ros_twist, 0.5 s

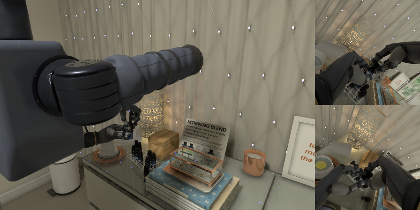R 446 42 204, 1 0 -100, 100 -3 1, 9, tips 6 35 123, 24 53 124, 7 65 126, -10 43 56, -22 42 51. L 444 46 177, 44 -90 -5, -90 -43 -7, 17, tips 15 -29 124, 16 -61 125, 4 -60 124, -12 -59 121, -28 -59 110. Base. Camera -145 -527 545, 78 55 -28, 57 -82 -1

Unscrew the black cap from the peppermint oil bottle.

right_twist: {linear: {x: 0.001, y: 0.001, z: -0.001}, angular: {x: 0.00, y: 0.00, z: 0.01}}
right_gripper: {position: 0.000}
right_thumb: {thumb_x: 0.007, thumb_y: 0.000, thumb_z: -0.001}
right_index: {index_x: -0.002, index_y: -0.004, index_z: -0.003}
right_middle: {middle_x: 0.000, middle_y: 0.000, middle_z: 0.000}
right_ring: {ring_x: 0.000, ring_y: 0.000, ring_z: 0.000}
right_little: {little_x: 0.000, little_y: 0.000, little_z: 0.000}
left_twist: {linear: {x: 0.000, y: 0.000, z: 0.000}, angular: {x: 0.00, y: 0.00, z: 0.00}}
left_gripper: {position: 0.003}
left_thumb: {thumb_x: -0.003, thumb_y: 0.001, thumb_z: 0.000}
left_index: {index_x: -0.001, index_y: -0.001, index_z: 0.001}
left_middle: {middle_x: 0.000, middle_y: 0.000, middle_z: 0.000}
left_ring: {ring_x: 0.000, ring_y: 0.000, ring_z: 0.000}
left_little: {little_x: 0.000, little_y: 0.000, little_z: 0.000}
cmd_vel: {linear: {x: 0.000, y: 0.000}, angular: {z: 0.000}}
